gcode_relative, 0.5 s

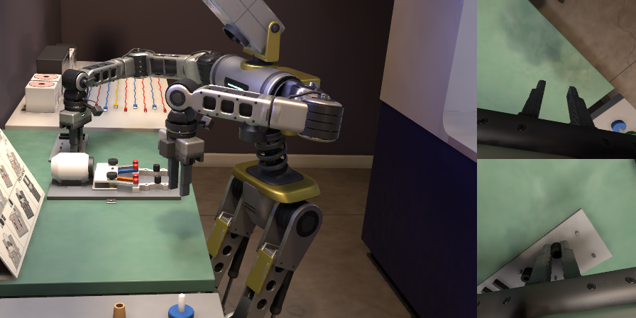R 431 -371 926, 0 0 -100, 75 66 0, 16. L 420 260 1032, 0 0 -100, -9 100 0, 35. Base. Camera 1033 1367 1547, -54 -78 -33, -83 55 7

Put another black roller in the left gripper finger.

T1 G91 G1 X-12.9 Y37.0 Z50.2 A0.0 B0.0 C0.0 S7.7
